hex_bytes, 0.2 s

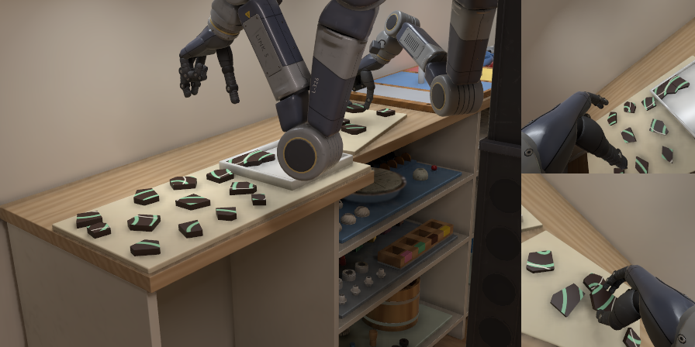R 242 460 1817, 0 100 0, -84 0 54, 38, tips 15 19 125, 24 73 126, 6 73 125, -10 41 58, -22 41 52. L -102 298 1293, 0 100 0, 74 0 -67, 96, tips 15 12 123, 23 -106 124, 6 -106 125, -10 -40 66, -21 -39 60. Base. Camera 532, -1 34 94, 100 4 0

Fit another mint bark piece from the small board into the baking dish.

98183D7B68027F3658C08800800800800800800800800800800800800800800800800800800800800800000800800800800800800800800800800800800800800800800800800
